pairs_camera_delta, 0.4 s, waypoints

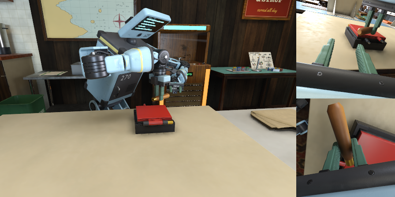R 57 -6 871, 0 95 31, 64 24 -73, 24. L 169 -50 1021, -11 32 -94, -99 -4 10, 45. Base. Camera 373, 0 -95 -32

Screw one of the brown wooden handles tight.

R: position x=-15 y=-14 z=+39 rotation rx=+0.2 ry=-24.7 rz=-8.0 grip=-24 | L: position x=-21 y=+17 z=+2 rotation rx=+0.0 ry=-5.4 rz=-1.8 | base forward=+0 left=+0 turn_left=+0.0
